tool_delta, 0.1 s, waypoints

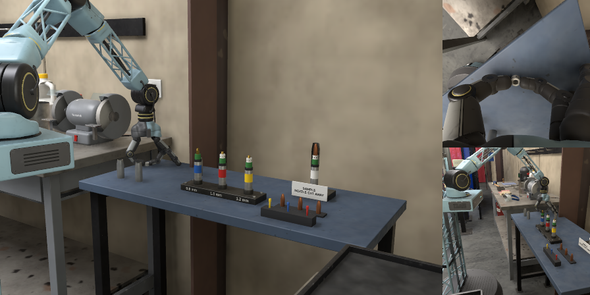R -287 443 1780, 0 100 0, 95 0 32, 12, tips 0 -20 157, 30 118 162, 0 15 159, -30 118 163. Camera 449, 0 20 98, 100 0 0

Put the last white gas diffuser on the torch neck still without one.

R499499492500500500488t500505498i500494504m500494497r500496503
